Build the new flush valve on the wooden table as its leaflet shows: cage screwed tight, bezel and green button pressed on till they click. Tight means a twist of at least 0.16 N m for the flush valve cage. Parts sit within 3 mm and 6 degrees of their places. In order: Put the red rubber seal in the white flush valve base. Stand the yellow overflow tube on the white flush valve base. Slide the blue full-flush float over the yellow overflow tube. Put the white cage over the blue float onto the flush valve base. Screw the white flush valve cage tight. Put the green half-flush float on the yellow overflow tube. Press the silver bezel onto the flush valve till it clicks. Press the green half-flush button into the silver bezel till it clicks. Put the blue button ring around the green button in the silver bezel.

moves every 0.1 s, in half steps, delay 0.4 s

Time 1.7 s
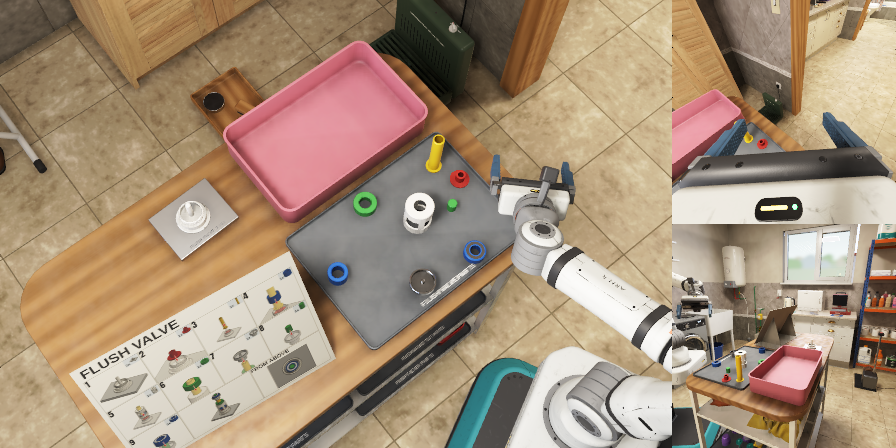C568 R580841415512547587599499487110e635795298

hold
B500500502
B500500509
B500500518
B500500531
R499500498 B500500543
B500500554
B501500565
R498500501 B501500575
R497500499 B500499585
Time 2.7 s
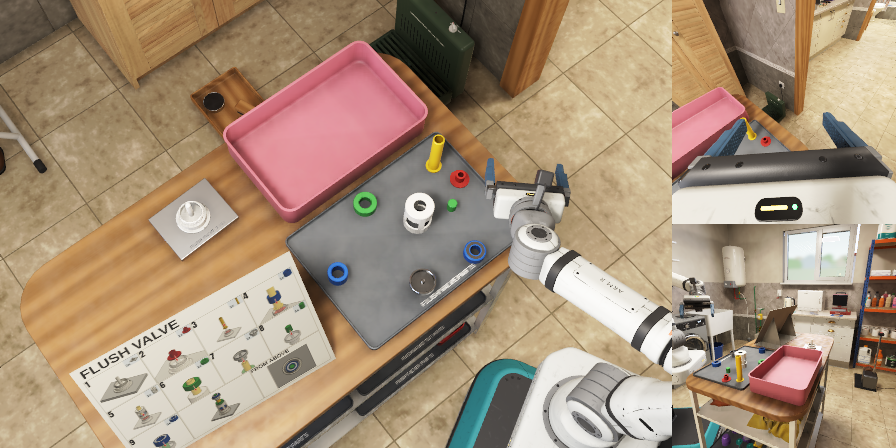C568 R576841413509547588600499491110e636795299

B500499592
B501499602
B501498609
R501500502 B500497614
R503498501500498500500 B501499617
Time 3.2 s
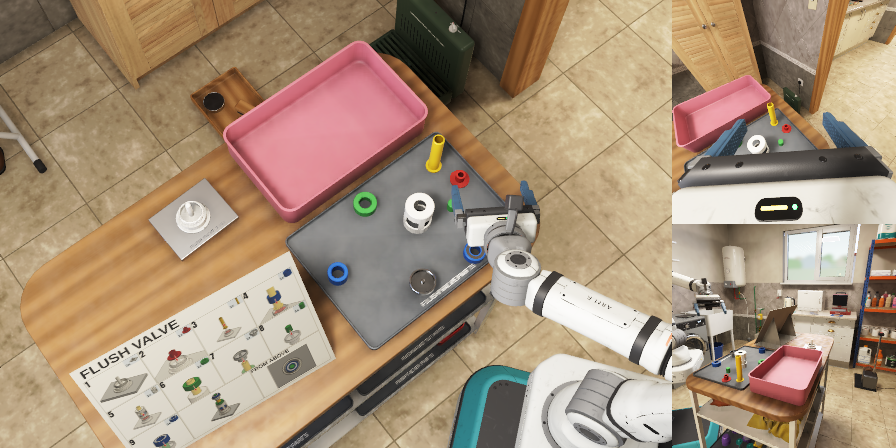C568 R559841402493548588600499509110e638795300

B500497619
B498495618
B502500613
B501497610
B499494607
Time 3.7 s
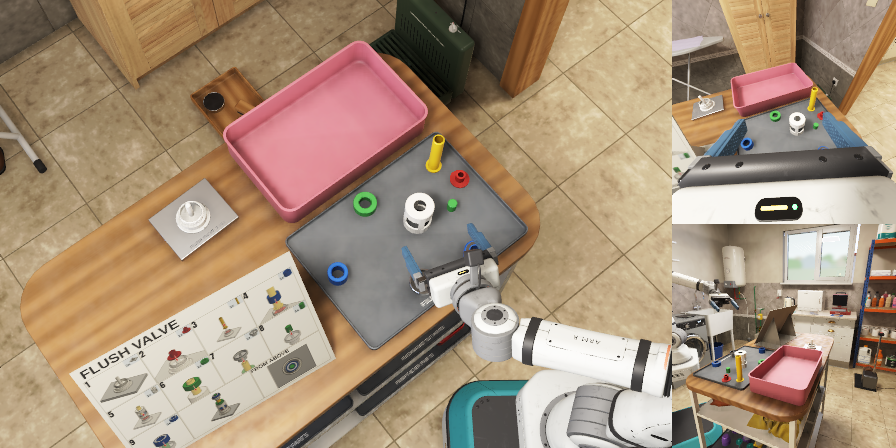C568 R534841375467547582592498538110e641795302

B501497603
B502496600
R500502504 B499492591
B503497582
B502495574
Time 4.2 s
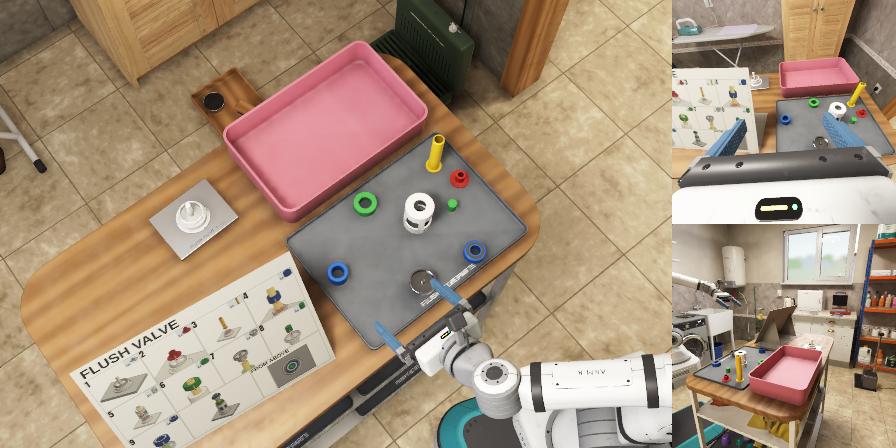C568 R521840345444548567576499564110e644795306

R498500505 B501492563
B503494554
B502493547
R500500504 B501492538
R501500506498502501500 B502493527
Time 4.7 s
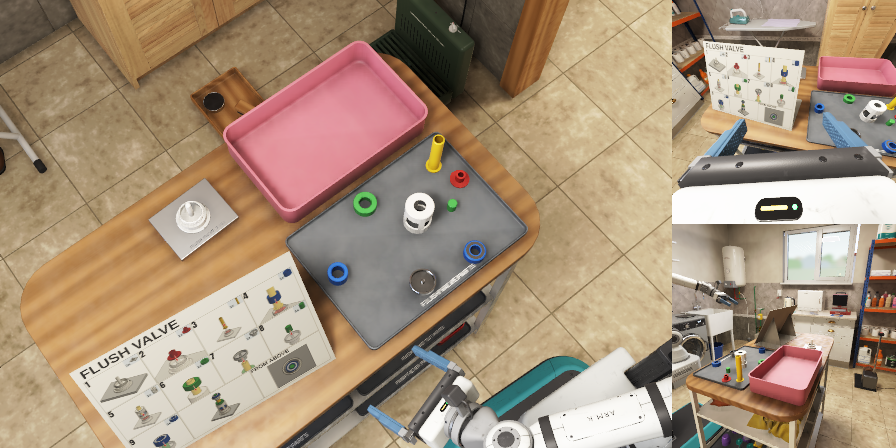C568 R517841318430548553559499581110e646795310

R500500496 B503492517
B510492511
R499500503 B520492509
B530493510
B539494514
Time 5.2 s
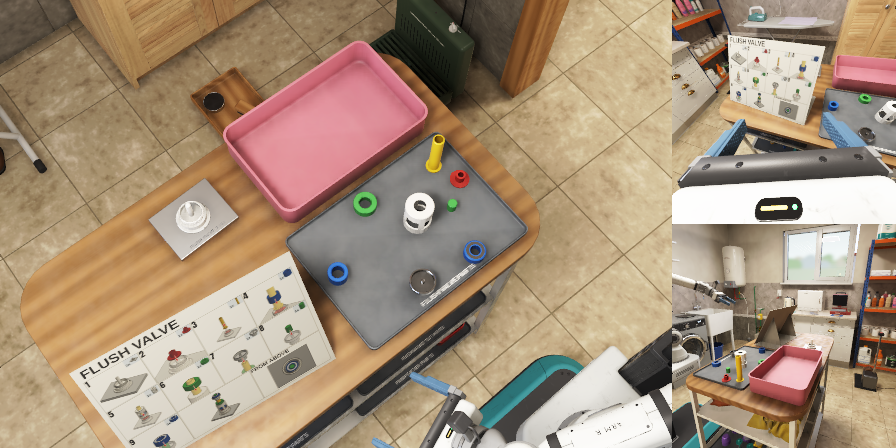C568 R516841306425547546552499585110e646795310

B545495515
B549495516
B551496516
B550497516
B546497516
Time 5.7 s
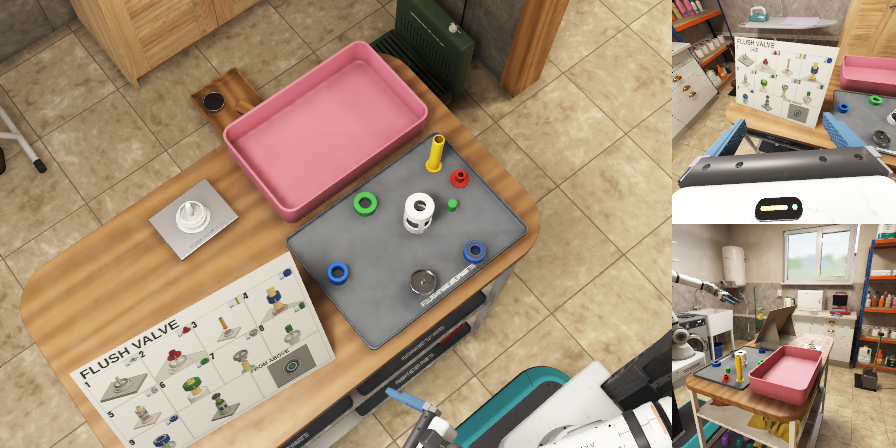C568 R505841299425547547553499585110e636795302

B540498515
B532498515
B521498515
B510498515
B503498511
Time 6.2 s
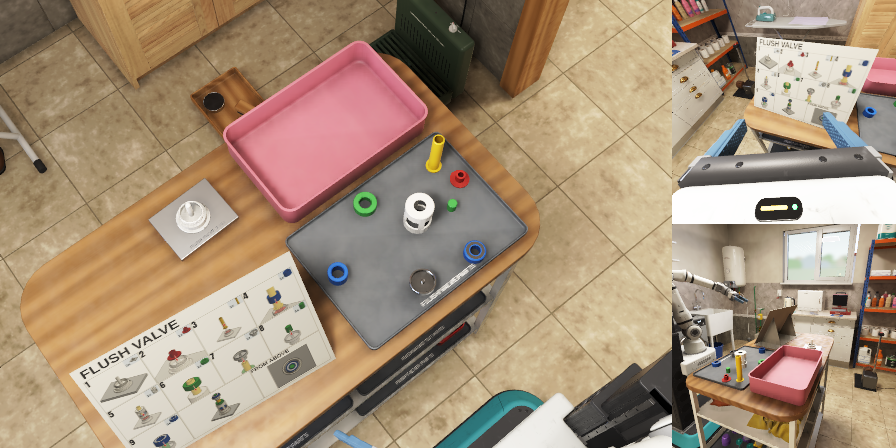C568 R484841282426547547553499585110e615795286

B502499502
B503499492
B503499480
B504498467
R501500502 B506498456
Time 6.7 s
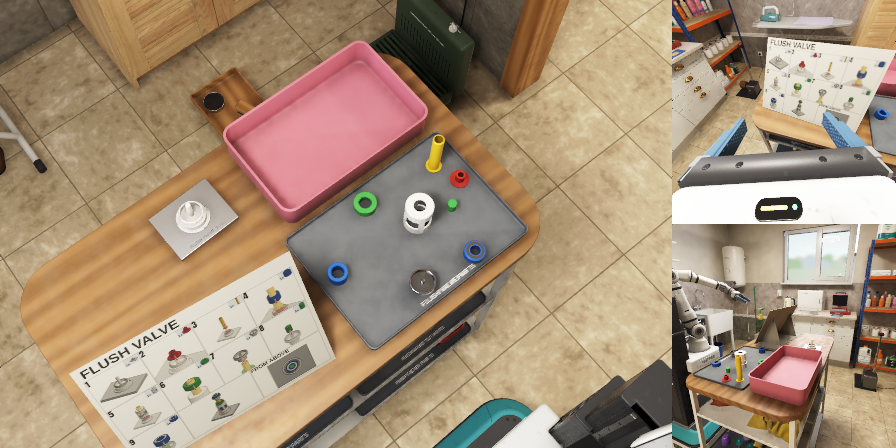C568 R479840277425547546552499585110e608795280

B507498447
R501500502 B507499440
R501498502 B509498432
B510498424
B511499418
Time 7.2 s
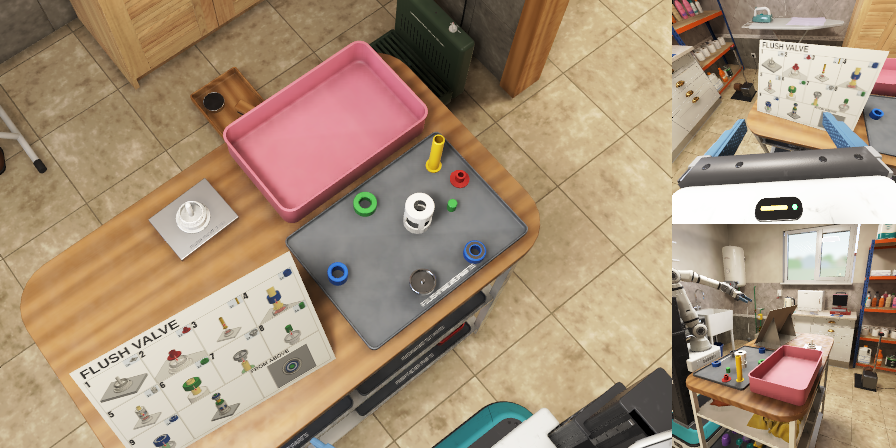C568 R476841282428548551557499582110e606795278

R503500501 B512499411
B513498405
B512500402
B512499396
B515497393
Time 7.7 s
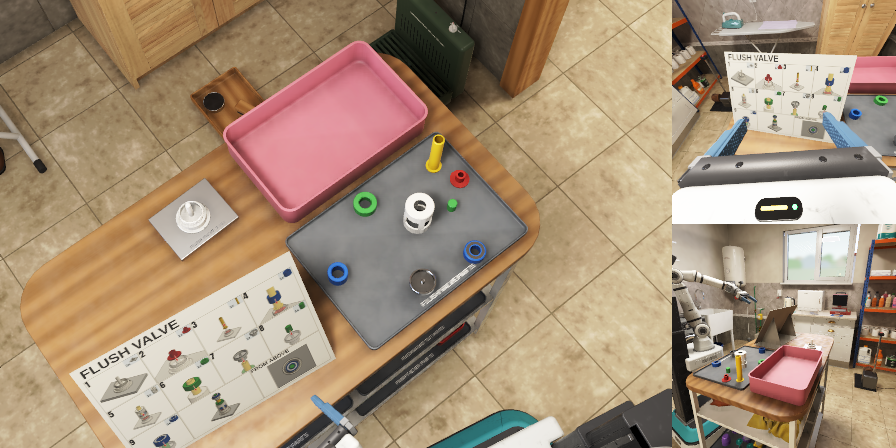C568 R474840302439547564572499569110e601795273

B514501393
B514501390
B517497389
R490508510 B514501390
B514501387
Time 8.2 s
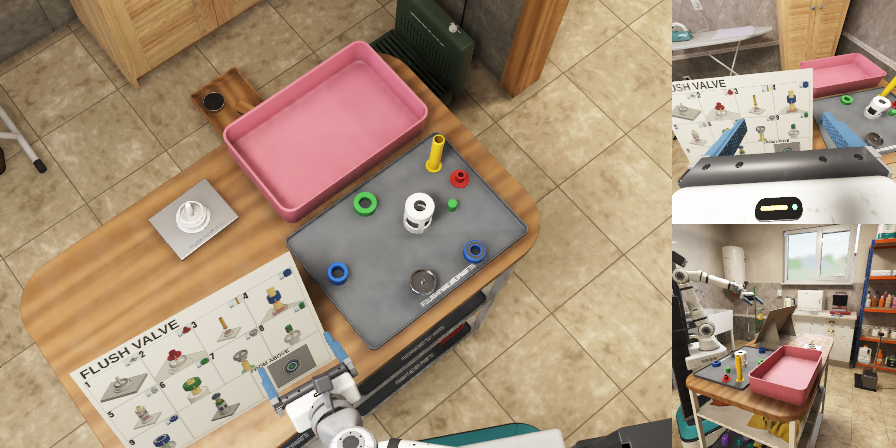C568 R477841332460548578589499546110e592795268

B517496391
B515500395
B514501392
B517497393
B513501398
